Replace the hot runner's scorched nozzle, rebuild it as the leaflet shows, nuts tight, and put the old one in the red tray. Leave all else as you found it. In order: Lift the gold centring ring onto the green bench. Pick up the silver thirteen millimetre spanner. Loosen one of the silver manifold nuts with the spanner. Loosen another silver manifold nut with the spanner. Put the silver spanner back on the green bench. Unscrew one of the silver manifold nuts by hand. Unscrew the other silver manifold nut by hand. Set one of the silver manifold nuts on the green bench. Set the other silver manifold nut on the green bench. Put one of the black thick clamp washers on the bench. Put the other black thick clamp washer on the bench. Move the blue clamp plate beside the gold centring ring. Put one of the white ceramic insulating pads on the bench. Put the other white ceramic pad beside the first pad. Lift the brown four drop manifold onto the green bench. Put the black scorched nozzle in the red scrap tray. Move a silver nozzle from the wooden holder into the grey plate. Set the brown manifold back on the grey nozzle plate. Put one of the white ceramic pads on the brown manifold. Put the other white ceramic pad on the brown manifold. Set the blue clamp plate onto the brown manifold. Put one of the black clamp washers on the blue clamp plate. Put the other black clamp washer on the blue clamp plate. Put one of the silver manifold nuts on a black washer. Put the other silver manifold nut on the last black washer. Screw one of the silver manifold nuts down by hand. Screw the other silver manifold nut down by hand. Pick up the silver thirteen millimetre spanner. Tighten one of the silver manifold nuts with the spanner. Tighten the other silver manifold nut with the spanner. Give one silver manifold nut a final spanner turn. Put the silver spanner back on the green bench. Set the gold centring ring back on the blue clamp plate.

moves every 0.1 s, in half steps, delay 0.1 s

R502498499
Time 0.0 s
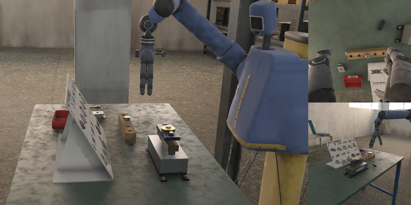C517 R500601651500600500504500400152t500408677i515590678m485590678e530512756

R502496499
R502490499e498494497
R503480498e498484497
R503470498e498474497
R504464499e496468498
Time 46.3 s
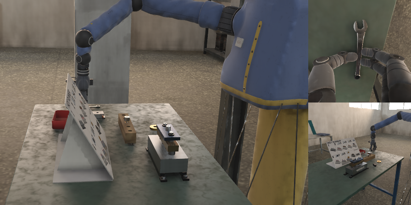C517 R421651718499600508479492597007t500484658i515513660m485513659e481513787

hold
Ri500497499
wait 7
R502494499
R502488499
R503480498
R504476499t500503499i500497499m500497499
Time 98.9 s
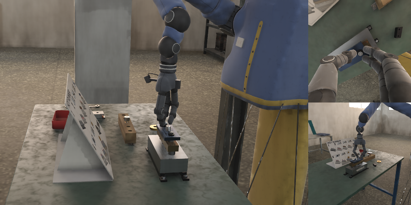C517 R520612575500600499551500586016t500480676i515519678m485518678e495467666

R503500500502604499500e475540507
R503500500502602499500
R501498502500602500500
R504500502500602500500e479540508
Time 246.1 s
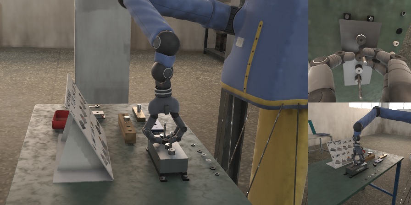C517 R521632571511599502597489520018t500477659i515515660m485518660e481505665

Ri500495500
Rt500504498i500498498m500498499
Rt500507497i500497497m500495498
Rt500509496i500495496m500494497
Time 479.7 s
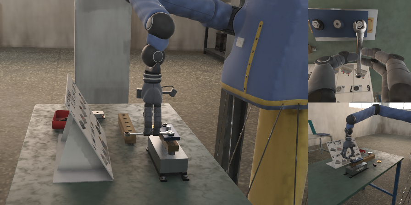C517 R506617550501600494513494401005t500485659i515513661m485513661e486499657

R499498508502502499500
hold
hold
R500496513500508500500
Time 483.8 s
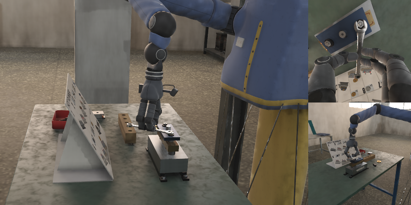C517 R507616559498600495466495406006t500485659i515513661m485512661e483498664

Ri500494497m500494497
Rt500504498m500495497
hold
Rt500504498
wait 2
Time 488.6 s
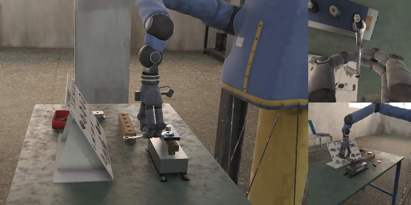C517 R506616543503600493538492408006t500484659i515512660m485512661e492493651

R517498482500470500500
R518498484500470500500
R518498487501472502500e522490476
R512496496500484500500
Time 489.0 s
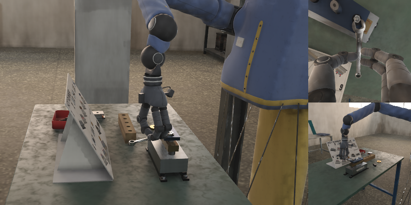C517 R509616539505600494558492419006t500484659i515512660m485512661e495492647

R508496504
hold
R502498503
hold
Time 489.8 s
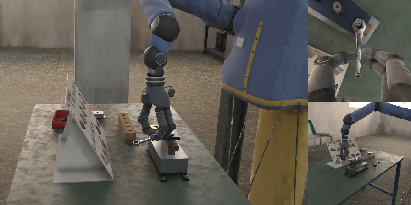C517 R511616540505600495563493423006t500484659i515512660m485512661e496490646

R504498505501502502500m500490494
R496498508500516500500
R491498514500528500500
R492496513500522500500
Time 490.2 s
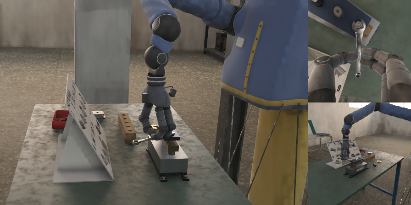C517 R511616541504600495558493419006t500484659i515512660m485512661e496490647

hold
hold
hold
R496498508500510500500
R492498513500518500500
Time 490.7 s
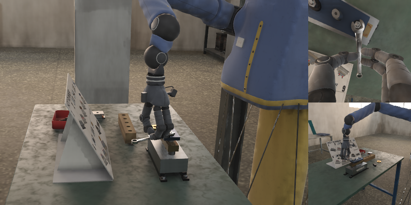C517 R510616542503600494553493415006t500485660i515512661m485514661e494491649

R490496517502522499500
R489496518503522500500m500486492
R492496516e496502505
Re498498504
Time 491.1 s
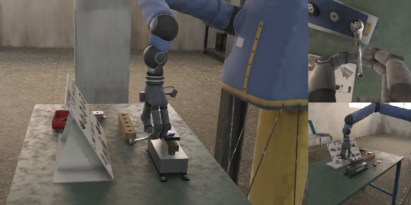C517 R509617543503600494542493410006t500485660i515513661m485515662e492493651

R494496509500504500500
hold
hold
R492496513503510500500
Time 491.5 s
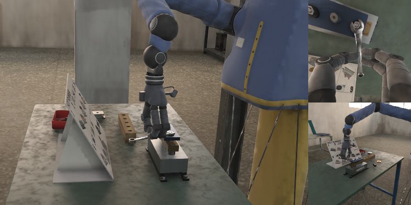C517 R509617544503600493540493409006t500486660i515513661m485515662e492493652

R492496519503520500500
R491496522500524500500
R491496522500522500500
R493496518
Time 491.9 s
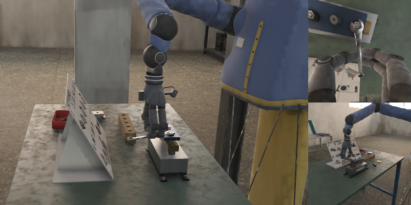C517 R508617545502600494533493406006t500486660i515513661m485516662e491494653

hold
hold
R495496514502512499500
R493496520502520499500
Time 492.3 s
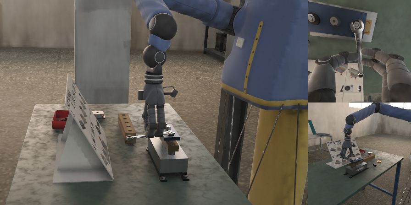C517 R508617546501600493527493404006t500486660i515513661m485516662e490494654

R492496523502524499500m500484491
R492496526503522500500i500488494m500484492e491504512
R491496524503514500500e494500509
Re495504506
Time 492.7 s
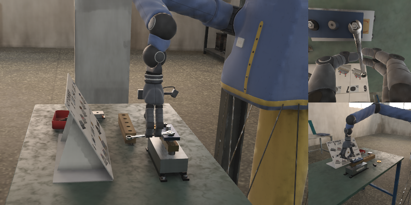C517 R508617547501600493514493401007t500487660i515514661m485519663e489495656

hold
hold
R494496512503494500500t500508493i500488494m500482492
R496496505503482500500t500506494i500489495m500484493
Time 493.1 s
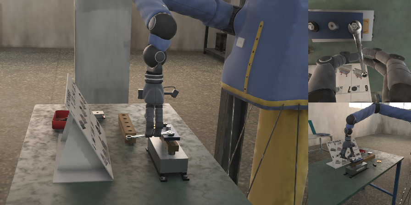C517 R508617547501600493513493401007t500488660i515515662m485520663e488495656

R497496500502476499500t500504495i500490495m500485494
R501496494500474500500i500491496m500487495e512494483
R504496492501472502500t500503496i500493496m500490496
R507496490501474502500i500494497m500493497
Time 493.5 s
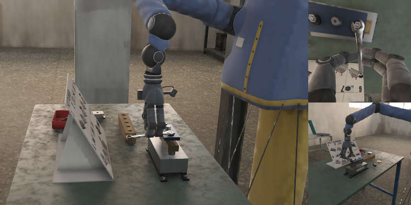C517 R508616546502600493529493404006t500486660i515514661m485515662e490494654

R507498492500484500500t500504497i500495497m500495498
Rt500504497m500497498
hold
hold
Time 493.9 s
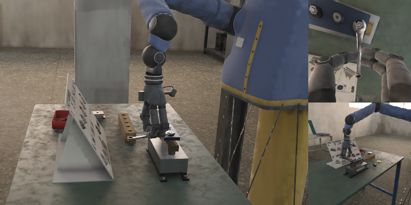C517 R508617545503600494540493409006t500485659i515513661m485513661e492493652

R502496499
hold
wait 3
R502498499
R495496494
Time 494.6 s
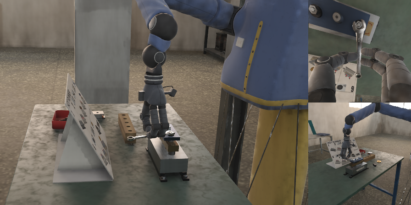C517 R508616544503600494540493409006t500485659i515513661m485513661e492493652

R488496487
R482496483
R485498484
R493498490
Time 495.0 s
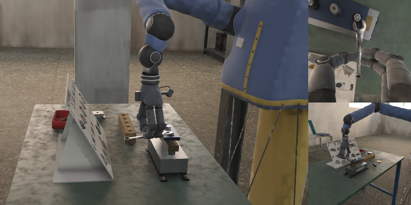C517 R505616542503600494540493409006t500485659i515513661m485513661e493493650

hold
hold
hold
R502496499m500498499
R502496499
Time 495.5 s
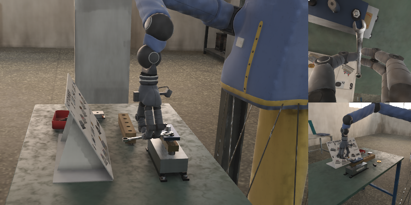C517 R504616541503600494540493409006t500485659i515513661m485513661e493494649

R503488500
R502476503500496500500e504484502
R504454515500486500500e504464512
R506442531500474500500
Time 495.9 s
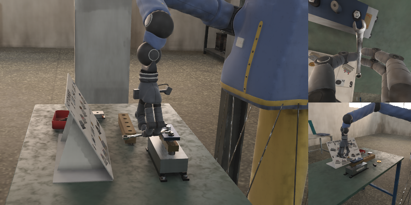C517 R504613541503600494542493410006t500485659i515513661m485513661e493492650

R511460557500454500500
R511492574500440500500
R509524561500450500500
R505544534502474499500e488514511
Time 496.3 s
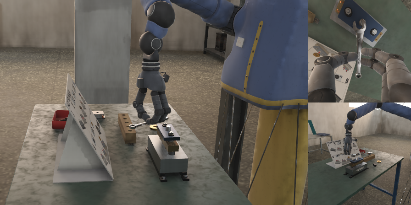C517 R506608553504600495570493429006t500485659i515513661m485513661e491482659

R504542512502490499500
R504526502
hold
hold
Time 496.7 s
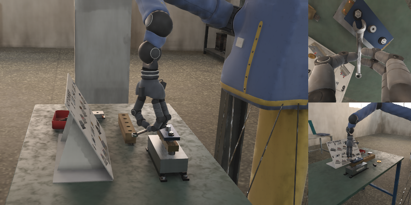C517 R506615556505600495575493435006t500485659i515513661m485513661e490485660

R503496500
hold
hold
R506500501
R507500502501500502500
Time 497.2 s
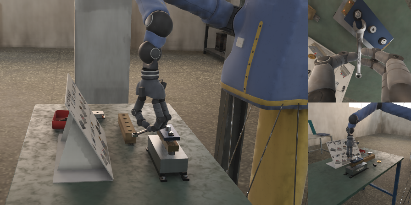C517 R506615556505600495575493435006t500485659i515513661m485513661e490485660

R508500504
R508498504
R505500504
R501502502
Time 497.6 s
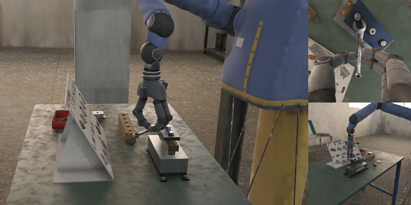C517 R508616557505600496575494434006t500485659i515513661m485513661e490485660

R500502503
R498500504500502500500
R493498508500512500500
R487498512500524500500
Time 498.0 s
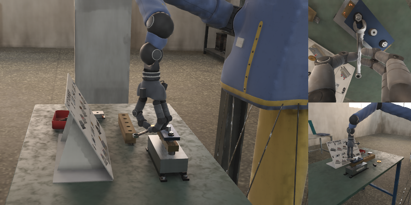C517 R507616558505600496575494434006t500485659i515513661m485513661e489485661

R485498516500530500500
R488498517500530500500e488510517
R488498517500530500500
R492498516501526502500
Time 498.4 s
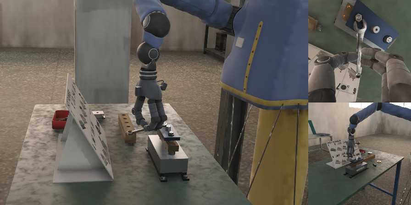C517 R504616560504600495563494422006t500485659i515513661m485513661e486487665

R500498513503516500500
R506496508
R507496502500500500500
hold
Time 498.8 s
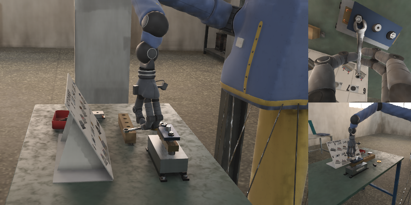C517 R503616564503600495550494413006t500485659i515513661m485513661e485488667

R503498500
hold
R503498500t500506496i500494496m500499500
R509498506497498500500t500509494i500491495m500496499
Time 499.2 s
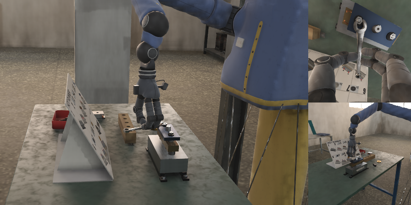C517 R503616564503600495550494414006t500485659i515513661m485513661e485488668

R514498509496496498500t500513491i500488493m500493497
R513498510
R508498507499500498500m500492497
R502498509500512500500t500512493
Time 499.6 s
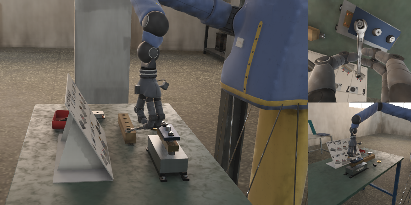C517 R504616565504600493551492414005t500486658i515514661m485513662e483489670

R498498514500524500500i500487492m500491496
R497498520500530500500
R497498520500528500500e489510516
R500498513502518499500e495504506
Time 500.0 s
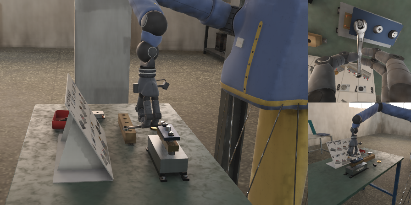C517 R503616568503600492536491407005t500486658i515514661m485514662e481490674

hold
hold
hold
R503498508500512500500
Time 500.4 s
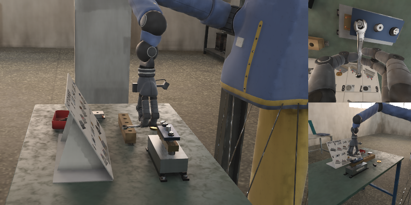C517 R502616569503600492530492405005t500486658i515514661m485514662e481490675

R500498517500524500500
R500498520500530500500
R502498519501528502500
R502498513501518502500
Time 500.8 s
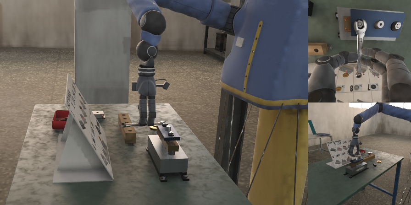C517 R502616572501600491514491401005t500486658i515514661m485514662e479492678

hold
R506498501
R506498501502500499500
hold
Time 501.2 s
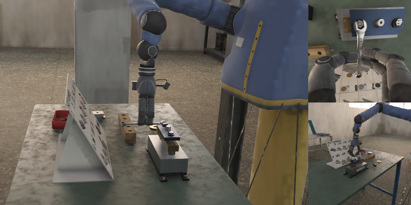C517 R501616573500600492509492401005t500486658i515514661m485514662e478492679

hold
R505498506500512500500
R504498515500524500500e494506512
R503498520500528500500e494506515
